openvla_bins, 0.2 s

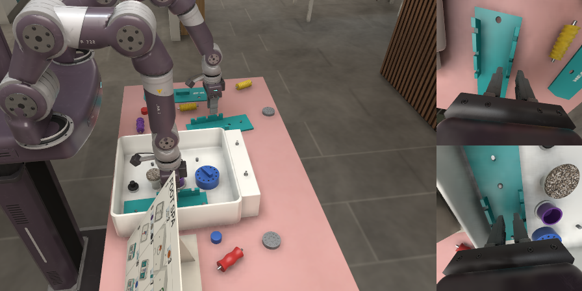R -132 140 1023, 0 75 66, -14 -65 75, 20. L -23 -146 1361, 0 75 66, -27 -64 72, 30. Base. Camera 1637, 0 -75 -66

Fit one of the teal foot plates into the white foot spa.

125 121 136 128 128 128 56 128 128 128 128 128 128 80 128 128 128
